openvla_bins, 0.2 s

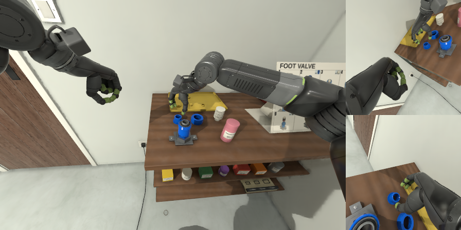R 24 -29 509, -3 80 61, -61 -50 62, 51, tips 15 14 124, 24 80 125, 6 80 125, -10 40 66, -22 39 59. L -189 -39 353, -4 79 61, -38 55 -74, 0, tips 17 -40 106, 19 -51 107, 7 -44 67, -10 -42 59, -21 -41 54. Base. Head -8 22. Camera 1203, 4 -79 -61

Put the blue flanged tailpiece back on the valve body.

128 132 133 128 128 128 137 128 128 128 128 128 128 128 128 128 128 128 128 128 128 128 128 128 128 128 128 128 0 128 128 128 128 128 128 128 128 128 128 128 128 128 128 128 128 128 128 128 128
